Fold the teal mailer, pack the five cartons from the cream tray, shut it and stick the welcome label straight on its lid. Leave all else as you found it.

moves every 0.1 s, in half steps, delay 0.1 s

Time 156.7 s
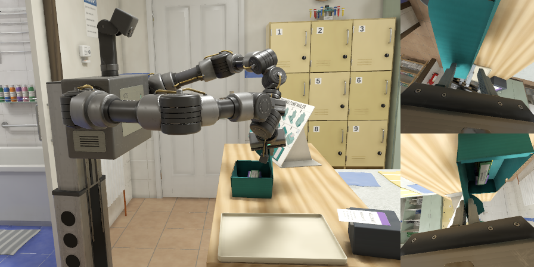C511 R559579549519564575402514513007e490530467 L559565561478586453597513479050e528503640

L488530499
R502498499500502500534 L489522500
R494496496 L494514501
R483492488
R477476469 L500506500
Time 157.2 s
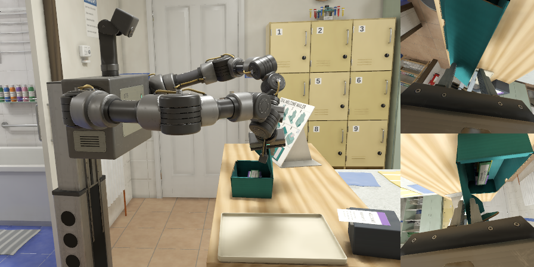C511 R559578549519564575402514514021e489530466 L557570561477585454597515478050e529507641

R476462452
R477454440
R475462439499500503460
R460492455491506509500e468472468
R441526476480510514500
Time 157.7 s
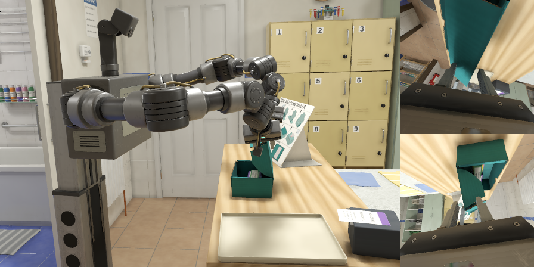C511 R552570536520564574402513515041e482525457 L556570561477586454597515478050e529507641

R427554493471514518500
R425570503464516518500
R434576514466508517500 L502504499500500500500
R450574525470500516500
R465568533478496514500
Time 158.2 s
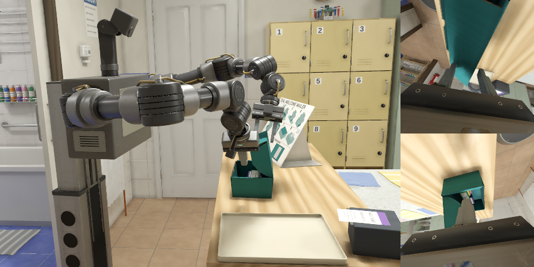C511 R535585536516583553403505522000e480522455 L556570561477586454597515478050e529507641

R477560537483494512500
R488548532
R498538521
R502526510
R502518504
